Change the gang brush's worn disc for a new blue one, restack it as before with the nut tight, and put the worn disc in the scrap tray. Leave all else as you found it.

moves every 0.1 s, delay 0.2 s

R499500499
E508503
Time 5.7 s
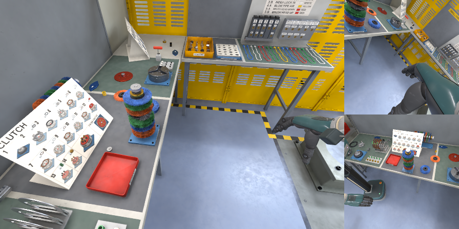C545 R593604324500600500478500597096t515488623i521606624m504606625r487607622l472604602e604501241 E487545

E525510
E539517
E538516
hold
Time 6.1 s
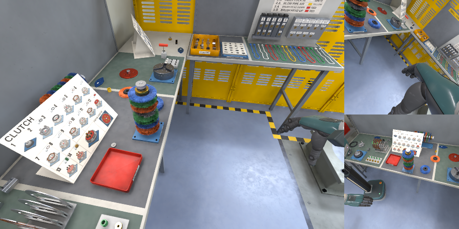C547 R601604317499600500485500599096t515488623i521606624m504606625r487607622l472604602e605500233 E492547

hold
hold
hold
hold
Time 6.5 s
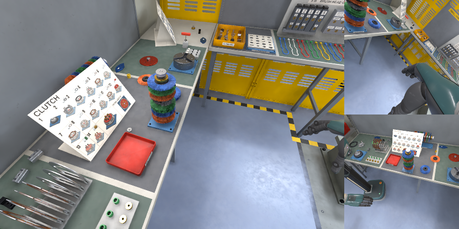C549 R608603309500600500494500600096t515488623i521606624m504606625r487607622l472604602e605500224 E497549

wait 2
R498499500
R497499502501500501500
R495500505503501503500
R492501510505502505500
R489501514507503507500
R487500519509505509500
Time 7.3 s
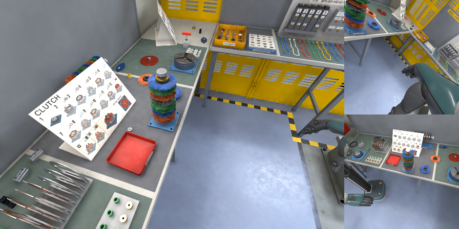C549 R606603310496600503495497600096t515488623i521606624m504606625r487607622l472604602e607502224 E497549

R485500522510506511500
R482500526511506513500
R480499529511507514500
R479498531511508516500
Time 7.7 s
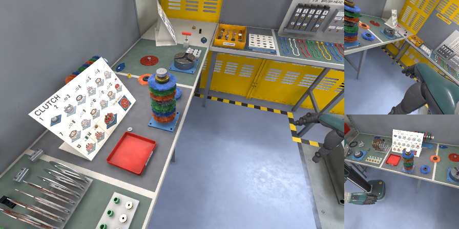C549 R600603320483597517504483599096t515488623i521606624m504606625r487607622l472604602e614512224 E497549

R476497533511509517500e521544506
R473496534509509518500e520549509
R470496535507509519500
R466497536506509520500e514549522
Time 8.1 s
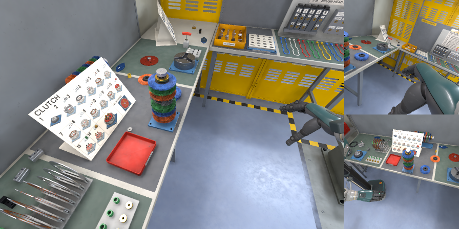C549 R590602334463586535521471593096t515488623i521606624m504606625r487607622l472604602e622529227 E497549

R461497535503508520500e511552525
R456496533500506519500e506550532
R450495531497504518500
R445496528495502515500
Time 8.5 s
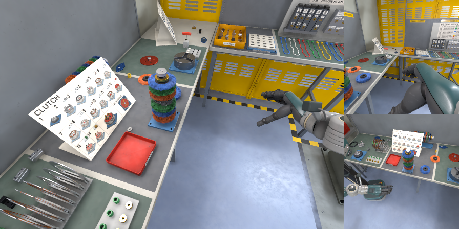C549 R577601348446572545539474588096t515488623i521606624m504606625r487607622l472604602e626545235 E497549

R441496524493500511500e492534546
R440494520492498506500
R441492515492496500500
R443493509491494494500
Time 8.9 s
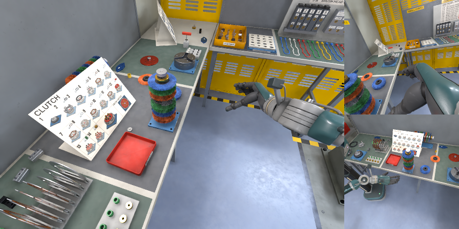C549 R550598361432561540545492589096t515488623i521606624m504606625r487607622l472604602e623566259 E497549

R446490504492492488500
R451489500493491483500
R457488496494491480500
R463487492494491479500
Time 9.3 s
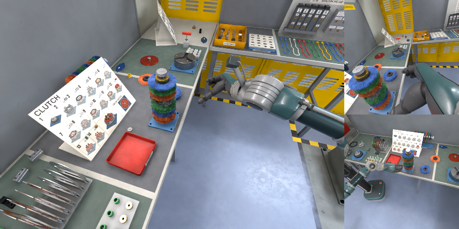C549 R527596364436573525536499593096t515488623i521606624m504606625r487607622l472604602e612572281 E497549

R469486488495490479500
R474484486496490479500
R478484484496491480500
R481485484497492481500
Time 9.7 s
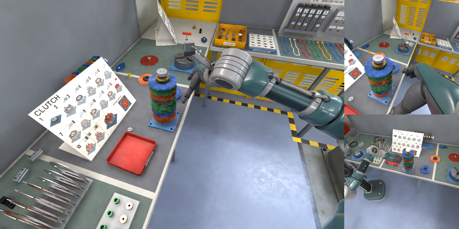C549 R513591360459591510521498598096t515488623i521606624m504606625r487607622l472604602e599566297 E497549

R484486485497492483500
R488486486497493485500e478488516
R491488487498494487500
R493490489499495489500
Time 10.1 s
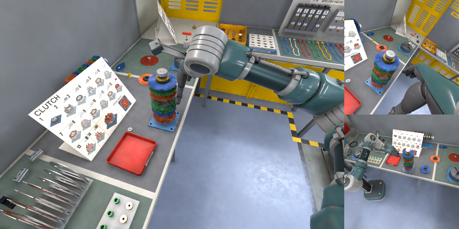C549 R507585353484599502509499600096t515488623i521606624m504606625r487607622l472604602e588559306 E497549

R495492491499497492500
R496495494499498495500
hold
hold
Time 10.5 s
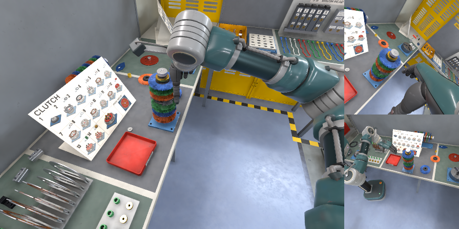C549 R505581349498600500503500600096t515488623i521606624m504606625r487607622l472604602e583555309 E497549

hold
hold
R498499498
R498499497
hold
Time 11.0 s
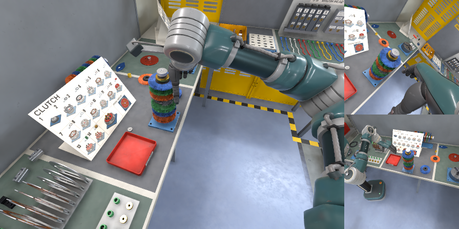C549 R505581349499600499502501600096t515488623i521606624m504606625r487607622l472604602e583555309 E497549

hold
hold
B500499501
B501495505
B503489511
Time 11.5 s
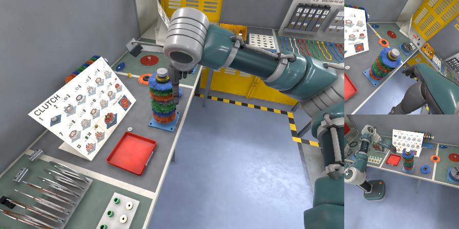C549 R505581349499600499502501600096t515488623i521606624m504606625r487607622l472604602e583555309 E497549

B505484517
B507479521
B509474526
B510470531
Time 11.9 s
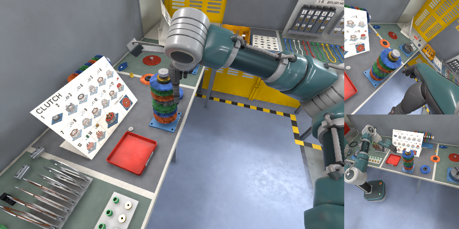C549 R505581349499600500502500600096t515488623i521606624m504606625r487607622l472604602e584555310 E497549

B511466535
B512462539
B514459543
R502502503500500500500 B516456546
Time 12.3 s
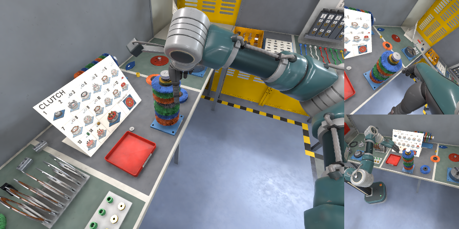C549 R505581349499600500502500600096t515488623i521606624m504606625r487607622l472604602e585555312 E497549

B517452549
B517450552
B517449554
B518448554
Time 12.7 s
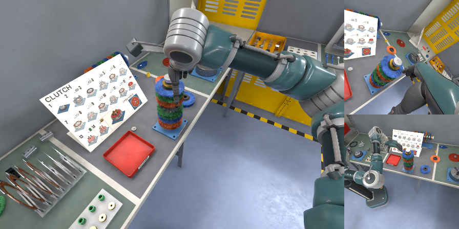C549 R505581349499600499502501600096t515488623i521606624m504606625r487607622l472604602e583555312 E497549

R498499498 B518447555
B519446556
B519446557
B519446556
